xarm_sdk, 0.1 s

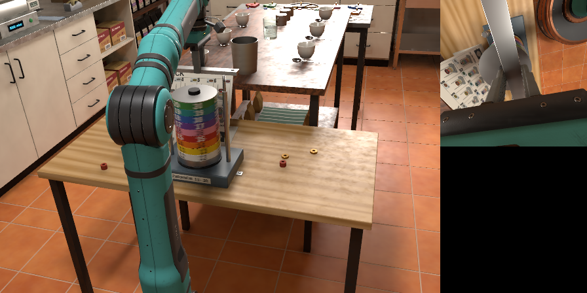R 506 286 401, 0 0 -100, -92 -40 0, 27. Base. Camera -422 -681 876, 62 61 -49, 67 -74 -6
arm.set_servo_cartesian([505.8, 285.9, 401.1, 179.9, 0.0, -66.3])
arm.set_gripper_position(212)
base.move(0.0, 0.0, 0.0)

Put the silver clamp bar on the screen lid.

arm.set_servo_cartesian([506.9, 291.2, 400.6, 179.9, 0.0, -66.3])
arm.set_gripper_position(0)
base.move(0.0, -0.1, 0.0)
